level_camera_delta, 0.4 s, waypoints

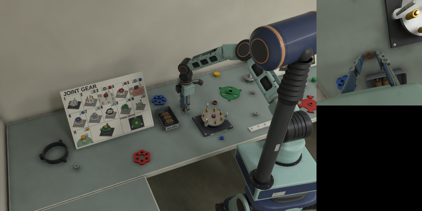R 120 1201 1309, 0 100 1, 37 1 -93, 46. Base. Camera 1224, -2 67 74, 100 2 0

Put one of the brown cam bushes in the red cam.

R500500500500500500472 B500500500
